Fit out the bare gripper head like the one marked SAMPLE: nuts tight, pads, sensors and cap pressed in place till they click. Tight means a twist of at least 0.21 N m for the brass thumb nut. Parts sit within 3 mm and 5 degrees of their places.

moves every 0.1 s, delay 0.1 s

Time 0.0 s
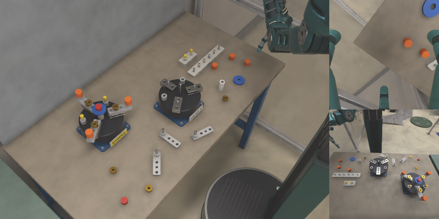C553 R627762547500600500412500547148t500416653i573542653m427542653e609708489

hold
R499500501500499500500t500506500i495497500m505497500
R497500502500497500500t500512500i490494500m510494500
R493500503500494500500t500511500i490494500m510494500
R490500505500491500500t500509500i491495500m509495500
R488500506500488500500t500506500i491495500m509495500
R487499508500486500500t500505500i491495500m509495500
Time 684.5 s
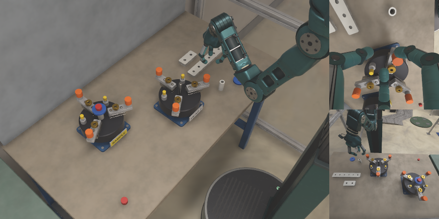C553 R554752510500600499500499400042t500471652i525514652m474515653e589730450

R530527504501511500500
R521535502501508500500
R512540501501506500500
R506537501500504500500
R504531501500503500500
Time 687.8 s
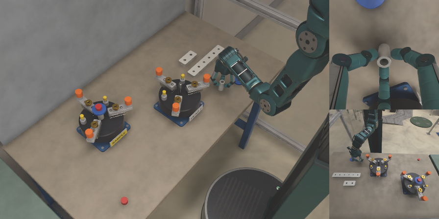C553 R569792512500600500479500402025t500479653i518511653m483510653e601734438

Rt500501499i499499499m502499499
Rt500505497i493496496m508496495
Rt500510495i487493493m514492492
Rt500514494i483490491m517490490
Rt500513494
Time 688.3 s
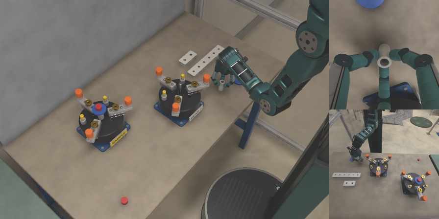C553 R569792512500600500479500402019t500482652i516509652m485509652e601734438

hold
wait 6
R500496500
R500492500
R499487500500499500500
R500483500
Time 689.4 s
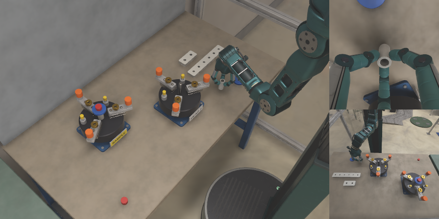C553 R569790512500600500479500402018t500482652i516509652m486508652e601734438

R500476501500499500500
R500469501500498500500
R499462501
R498458501499498500500
R497454501499497499500
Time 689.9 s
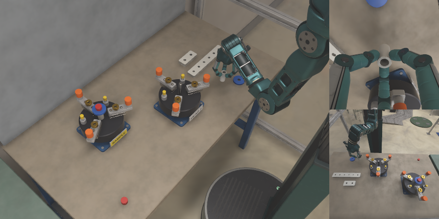C553 R569774512500600501482501402018t500482652i516509652m486508652e600733440

R495453499499496499500
R489457494499494500500
R481462490500492500500
R474468485500491500500
R468473482499489500500
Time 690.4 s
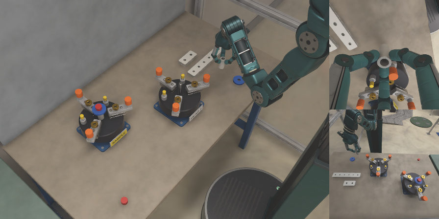C553 R563752510500600501493501400018t500482652i516509652m486508652e594731446

R464479479499488500500
R461484479499488500500
R460491479499489500500
R460497479499489500500
R460499479500490500500
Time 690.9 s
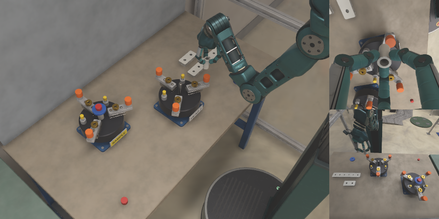C553 R543743499501600500513500401018t500482652i516509652m486508652e584729448

R460500479500490501500
R463499481500491501500
R468500484500492500500
R475500487500494500500
R482500490499495501500
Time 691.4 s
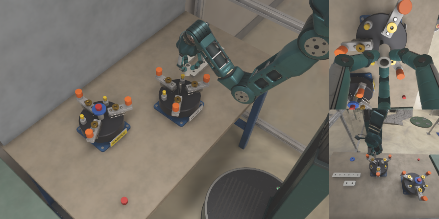C553 R524743489501600500530500404018t500482652i516509652m486508652e575726446

R488500493499497501500m515491491
R491500496500498501500
R495500498
hold
hold
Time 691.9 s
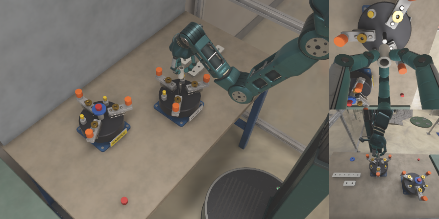C553 R519743486500600500534500406018t500482652i516509652m486508652e572725445

hold
R501503500
R501507500500499500500
R501511499
R501513499
R501514499
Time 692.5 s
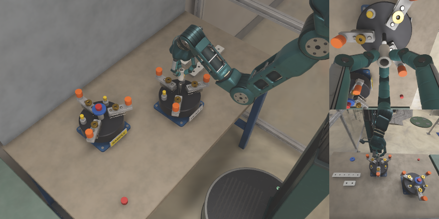C553 R519747486500600500534500406018t500482652i516509652m486508652e574726445

R501514500
R501511500
R500508500
R500504500
hold
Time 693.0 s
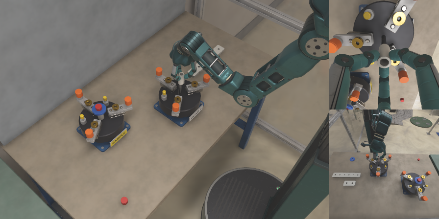C553 R520752486500600500534500406018t500482652i516509652m486508652e577727443

hold
Rt500513493m515492492
R500501501
R499501501
R499502501
R499503501
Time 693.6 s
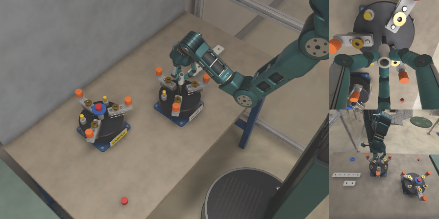C553 R520753486500600500534500406018t500483652i516509652m486508652e577727443

R500504500
R500504500
R500505500
R500506500
R500506500
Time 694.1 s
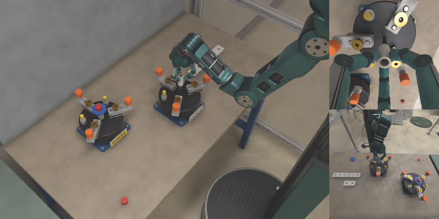C553 R519755486500600500534500406018t500483652i516509652m486508652e578728443

R500506500
R500505501
R500505501
R500505501
R500506500i484490490m515492492
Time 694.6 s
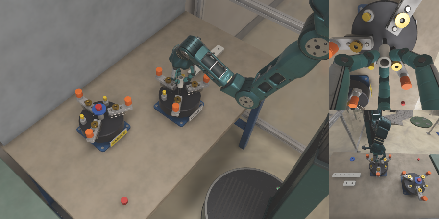C553 R519758486500600500534500406018t500483652i516509652m486508652e579728442

R500506500
R500506501
R500506501i485490491m515492492
R500506500
R500506501
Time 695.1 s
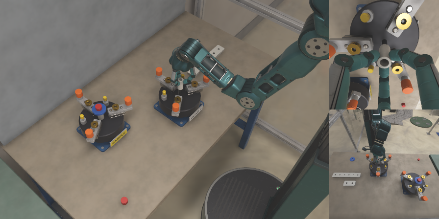C553 R519761486500600500534500406018t500483652i516509652m486508652e580729442

R500506501
R500506501
R500507502
R500507502
R500506501
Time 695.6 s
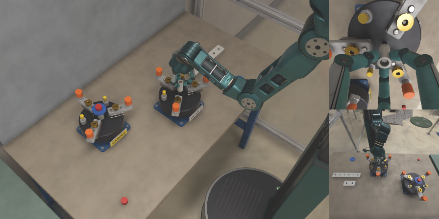C553 R519764486500600500535500406018t500483652i516509652m485508652e581729441

R500506501
R500506501
R500506501
R500506501
R500506501
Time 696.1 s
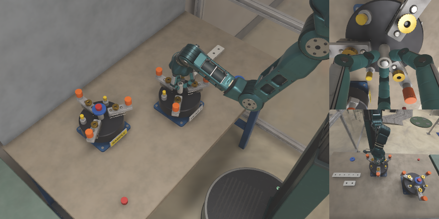C553 R519767486500600500534500406018t500483652i516509652m485508652e581729441

R500506500
R500506500
R500506501
R500504501
R500503501
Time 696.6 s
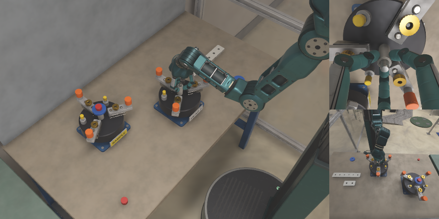C553 R519770486500600500534500406018t500483652i516509652m485508652e582730440

R500503501
R500503501
hold
Rt500512495i484490491m516492492
Ri484490491m516492492
Ri484490491m516492492
R500500501i484490491m516492492
Ri484490491m516492492
Ri484490491m516492492
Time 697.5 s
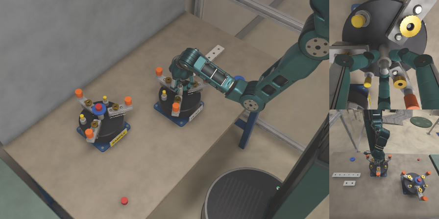C553 R519771486500600500534500406018t500483652i516509652m485508652e582730440

Ri484490491m516492491
Rt500510495i486492493m514493493
Rt500504498i494496497m506497497
Rt500499500i501500500m499500500
Rt500499500
Rt500498500i501501500m499501500
Rt500498500i502501500m498501500
Rt500496500i504502500m496502500
Rt500495500i505503500m494503499
Ri503502500m496502500
hold
